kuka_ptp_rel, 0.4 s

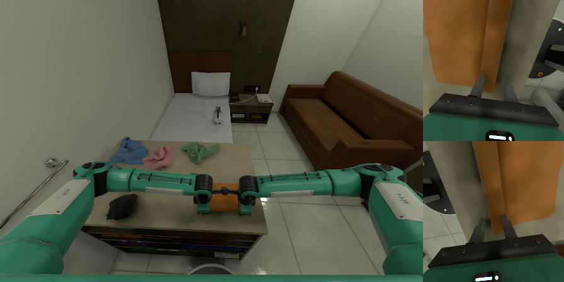R joints 66 40 -104 118 57 -74 -2, 420 -140 827, 3 0 -100, 100 -4 3, 37. L joints 62 24 -99 110 57 -81 -2, 424 32 828, 3 1 -100, -100 5 -3, 38. Torso joints 722. Base. Head 0 42. Camera 139 -1 1520, 74 0 -67, 0 -100 0

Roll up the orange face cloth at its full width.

R: PTP_REL {A1 -1.06, A2 -0.47, A3 -0.37, A4 -1.49, A5 -1.32, A6 1.03, A7 -0.24}
R: GRIP(31.5)
L: PTP_REL {A1 -0.92, A2 -0.23, A3 -0.63, A4 -1.46, A5 -1.36, A6 1.12, A7 -0.49}
L: GRIP(31.4)
